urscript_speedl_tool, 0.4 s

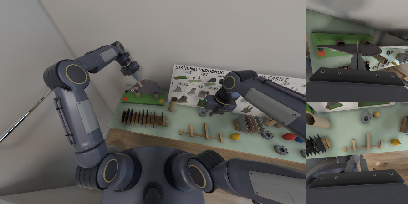R 282 456 249, 0 100 0, 98 0 -19, 16. L -104 488 542, 43 90 -3, 90 -43 -8, 2. Base. Head 0 54. Camera 682, 0 82 58, 100 0 0

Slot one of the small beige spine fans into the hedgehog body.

speedl(in_tool([0.000, 0.000, 0.000, 0.00, 0.00, 0.00]), a=5) # right
rq_move(217) # right
speedl(in_tool([0.000, 0.000, 0.000, -0.02, 0.00, 0.00]), a=5) # left
rq_move(217) # left
set_base([0.000, 0.000, 0.000])
set_head([0.00, 0.00])
